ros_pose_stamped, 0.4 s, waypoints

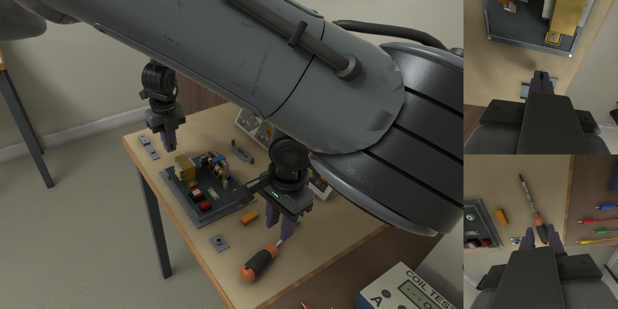R 363 -271 97, 0 0 -100, 9 -100 -1, 30. L 317 154 45, 0 0 -100, -100 0 0, 5. Base. Camera 47 -577 630, 43 65 -63, 84 -55 0
right_pose: {position: {x: 0.3628, y: -0.2713, z: 0.0967}, orientation: {x: -0.999, y: -0.043, z: 0.001, w: 0.003}}
right_gripper: {position: 0.0298}
left_pose: {position: {x: 0.3168, y: 0.1543, z: 0.0446}, orientation: {x: 0.709, y: -0.705, z: 0.002, w: 0.001}}
left_gripper: {position: 0.0052}
base: {forward: 0.0000, left: 0.0000, turn_left: 0.000}

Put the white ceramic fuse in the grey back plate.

right_pose: {position: {x: 0.3623, y: -0.2717, z: 0.0966}, orientation: {x: -0.999, y: -0.043, z: 0.001, w: 0.002}}
left_pose: {position: {x: 0.3169, y: 0.1530, z: 0.0521}, orientation: {x: 0.708, y: -0.707, z: 0.000, w: 0.002}}
left_gripper: {position: 0.0054}
